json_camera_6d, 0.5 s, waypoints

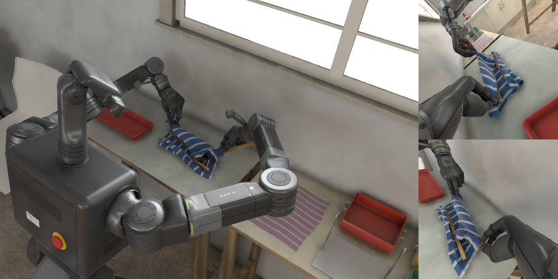R 55 33 1366, -53 70 48, 7 -52 85, 2, tips 17 35 124, 25 51 124, 5 53 125, -10 44 56, -22 41 51. L -152 -76 1517, -2 79 61, -76 -41 51, 0, tips 13 -45 124, 25 -51 126, 7 -55 127, -10 -43 56, -22 -42 51. Base. Camera 1757, 7 -77 -64
{"right": {"position": [0.055, 0.033, 1.366], "rotation": [-0.844, -0.487, -0.225, 0.074, -0.522, 0.850], "gripper": 0.002, "thumb": [0.017, 0.035, 0.124], "index": [0.025, 0.051, 0.124], "middle": [0.005, 0.053, 0.125], "ring": [-0.010, 0.044, 0.056], "little": [-0.022, 0.041, 0.051]}, "left": {"position": [-0.152, -0.076, 1.517], "rotation": [-0.654, 0.454, -0.605, -0.756, -0.414, 0.507], "gripper": 0.000, "thumb": [0.013, -0.045, 0.124], "index": [0.025, -0.051, 0.126], "middle": [0.007, -0.055, 0.127], "ring": [-0.010, -0.043, 0.056], "little": [-0.022, -0.042, 0.051]}, "base": [0.000, 0.000, 0.000]}

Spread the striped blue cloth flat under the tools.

{"right": {"position": [0.055, 0.039, 1.363], "rotation": [-0.752, -0.632, -0.187, 0.231, -0.519, 0.823], "gripper": 0.000, "thumb": [0.019, 0.075, 0.101], "index": [0.019, 0.036, 0.116], "middle": [0.005, 0.037, 0.115], "ring": [-0.011, 0.044, 0.055], "little": [-0.021, 0.041, 0.051]}, "left": {"position": [-0.152, -0.076, 1.517], "rotation": [-0.654, 0.454, -0.605, -0.756, -0.414, 0.507], "gripper": 0.000, "thumb": [0.020, -0.083, 0.101], "index": [0.017, -0.028, 0.114], "middle": [0.004, -0.030, 0.112], "ring": [-0.010, -0.042, 0.056], "little": [-0.022, -0.042, 0.051]}, "base": [0.000, 0.000, 0.000]}
